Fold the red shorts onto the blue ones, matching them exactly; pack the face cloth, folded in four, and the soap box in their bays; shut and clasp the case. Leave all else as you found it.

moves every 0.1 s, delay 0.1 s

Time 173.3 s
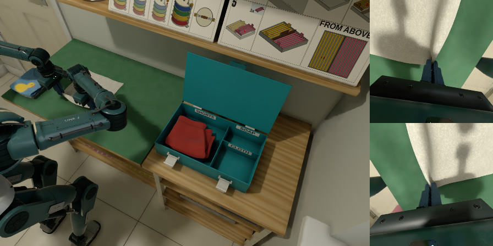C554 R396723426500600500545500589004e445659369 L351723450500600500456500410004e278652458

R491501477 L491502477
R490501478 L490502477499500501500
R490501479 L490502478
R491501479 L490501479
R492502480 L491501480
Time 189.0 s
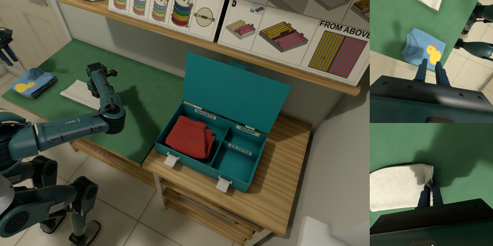C554 R405729443490599506589512456008e441666372 L308687465513599493471497404022e231638443

hold
R503505498499500499496
R503504499499500499497
R502504499
hold
hold
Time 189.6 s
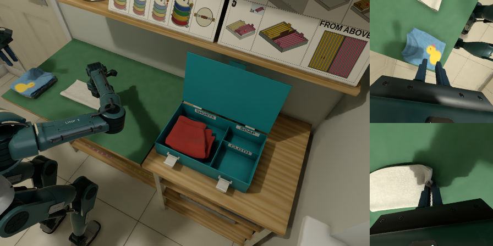C554 R405729443490599505589511457006e441666372 L308687465512599493471497404022e231638443

R501504499
hold
R500504500
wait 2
R499504500
hold
R499503501
hold
R498503501
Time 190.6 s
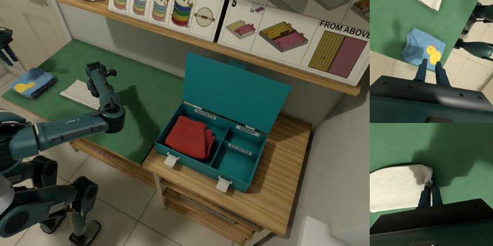C554 R404729443491599504589510456006e441666373 L308687465512599493471497404022e231638443

hold
R498503501
R497503501
hold
R497503501
hold
R497503502
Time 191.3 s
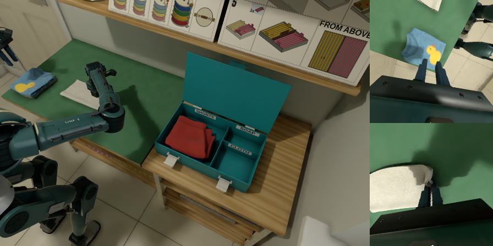C554 R404729444491600504589510456006e440666373 L308687465512599493471497404022e231638443

R497503502500500500508
R496502501
R497503501500500500508
R497503501
R497502501
